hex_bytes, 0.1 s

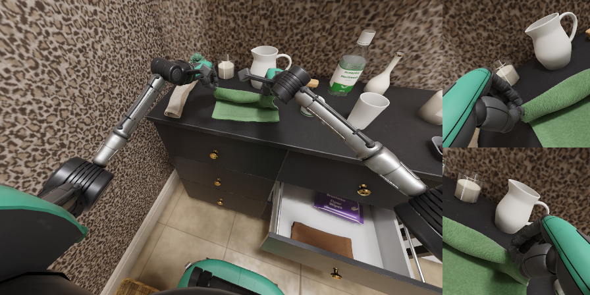R 132 335 512, -11 91 41, 26 -37 89, 0, tips 17 52 119, 22 57 125, 4 57 125, -12 52 122, -27 54 109. L -41 334 570, 33 90 28, -31 38 -87, 0, tips 16 -44 122, 18 -59 126, 4 -56 126, -13 -49 122, -28 -52 109. Base. Head 18 42. Camera 1265, -4 77 64, 100 5 0

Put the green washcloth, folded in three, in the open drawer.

7F67B783C8367F780BFF98008008008008008008008008008008008008008008007F18478387CB7F67F8FF7800800800800800800800800800800800800800800800800800800800800
